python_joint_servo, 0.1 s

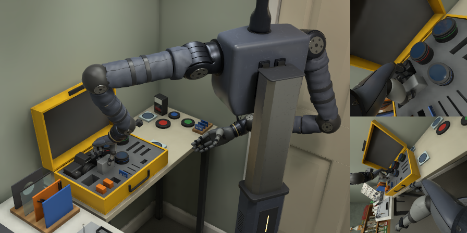R joints -18 20 -44 105 72 -38 27, 174 112 161, -51 86 -9, 78 42 -46, 96, tips 15 -12 123, 21 106 124, 4 106 125, -13 107 122, -28 104 102. L joints 31 90 -99 116 -5 -52 117, 258 506 119, -13 14 -98, -85 -53 4, 26, tips 15 -25 124, 23 -66 125, 7 -66 125, -10 -43 56, -22 -42 51. Torso joints 879. Base. Camera -1264 837 1290, 79 -32 -53, -36 -93 3
right.servo_j([-0.322, 0.347, -0.775, 1.835, 1.262, -0.658, 0.469])
right.gripper.move(0.096)
right.move_thumb(0.015, -0.012, 0.123)
right.move_index(0.021, 0.106, 0.124)
right.move_middle(0.004, 0.106, 0.125)
right.move_ring(-0.013, 0.107, 0.122)
right.move_little(-0.028, 0.104, 0.102)
left.servo_j([0.547, 1.572, -1.724, 2.033, -0.082, -0.914, 2.038])
left.gripper.move(0.026)
left.move_thumb(0.015, -0.025, 0.124)
left.move_index(0.023, -0.066, 0.125)
left.move_middle(0.007, -0.066, 0.125)
left.move_ring(-0.010, -0.043, 0.056)
left.move_little(-0.022, -0.042, 0.051)
torso.move(0.879)
base.move(0.000, 0.000, 0.000)

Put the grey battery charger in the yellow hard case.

right.servo_j([-0.322, 0.347, -0.775, 1.835, 1.263, -0.657, 0.468])
left.servo_j([0.542, 1.556, -1.726, 2.019, -0.086, -0.916, 2.045])
left.gripper.move(0.011)
left.move_thumb(0.017, -0.055, 0.113)
left.move_index(0.022, -0.052, 0.120)
left.move_middle(0.005, -0.053, 0.120)
